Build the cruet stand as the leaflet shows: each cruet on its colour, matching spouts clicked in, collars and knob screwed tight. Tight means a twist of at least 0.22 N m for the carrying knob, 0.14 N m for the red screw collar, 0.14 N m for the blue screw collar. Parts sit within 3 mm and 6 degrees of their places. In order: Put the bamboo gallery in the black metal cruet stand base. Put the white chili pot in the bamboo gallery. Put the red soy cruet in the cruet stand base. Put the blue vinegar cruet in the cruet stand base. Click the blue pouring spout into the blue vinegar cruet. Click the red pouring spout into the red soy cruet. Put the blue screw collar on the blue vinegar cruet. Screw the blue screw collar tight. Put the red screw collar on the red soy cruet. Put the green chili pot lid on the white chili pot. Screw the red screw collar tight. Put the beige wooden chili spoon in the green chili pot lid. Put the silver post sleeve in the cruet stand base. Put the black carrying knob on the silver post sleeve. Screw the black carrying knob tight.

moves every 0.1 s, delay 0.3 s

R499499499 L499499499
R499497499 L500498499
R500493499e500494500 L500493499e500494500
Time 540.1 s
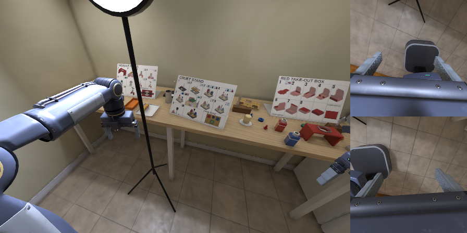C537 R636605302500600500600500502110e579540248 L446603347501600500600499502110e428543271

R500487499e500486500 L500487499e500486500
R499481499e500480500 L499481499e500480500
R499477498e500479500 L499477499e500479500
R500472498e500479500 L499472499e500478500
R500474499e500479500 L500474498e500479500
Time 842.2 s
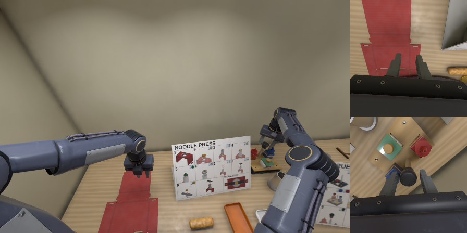C537 R638652379500600500420500560046e607588307 L466642325501600500600499502030e428542269

hold
R499498499500500500461
hold
hold
hold
hold
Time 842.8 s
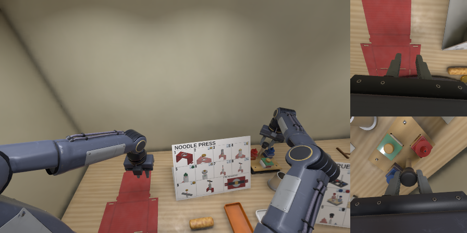C537 R639652379500600500420500559032e607588307 L466642325501600500600499502030e428542269

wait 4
R498497499
hold
hold
R498497499501522500500e502502500
R498497499501544500500
R498497499500552500500
R498497499500552500500
R498497499500553500500
R499497499500553500500
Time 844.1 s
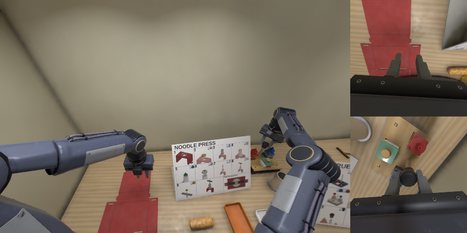C537 R638652379500600500451500587032e606588307 L465642324501600500600499502030e428542269

R499497499500554500500
R498497499500553500500
R498497499500553500500
R498497499500553500500
R498497499500552499500
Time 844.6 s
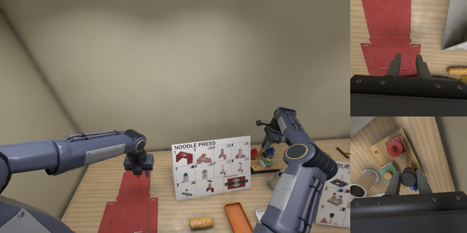C537 R639652379500600500537500593032e605587308 L466642325501600500600499502030e428542269

R498497499500553499500
R498497499500553500500
R498497499500552500500
R498497499500553499500
R498497499500553499500
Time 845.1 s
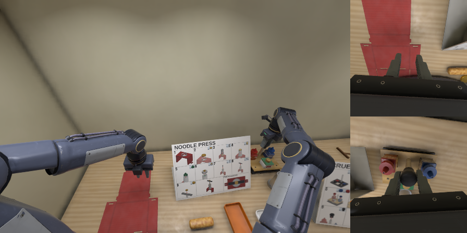C537 R639652379500600500598500519032e603585309 L465642325501600500600499502030e428542269

R498497499500553499500
R498497499500552499500
R498497499500553500500
R498497499500552500500e499501502
R498497499500553500500
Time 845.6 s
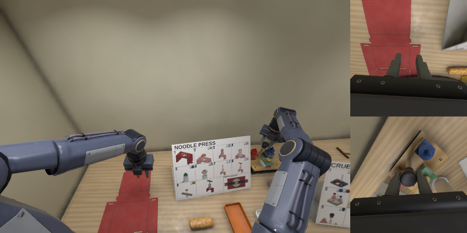C537 R639652379500600500570500428032e601584310 L465642325501600500600499502030e428542269

R498497499500553500500
R498497499500553500500
R498497499500552500500
R498497499500552500500
R498497499500552500500
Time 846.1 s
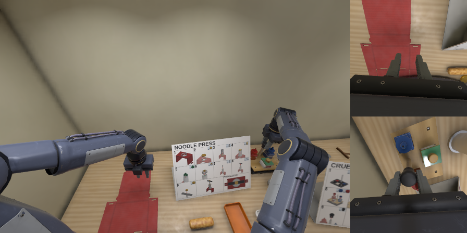C537 R639652379500600500477500403032e599584311 L465642325501600500600499502030e428542269

R498497499500553500500
R498497499500552500500
R498497499500552500500
R498497499500550500514
R498497499500532500500
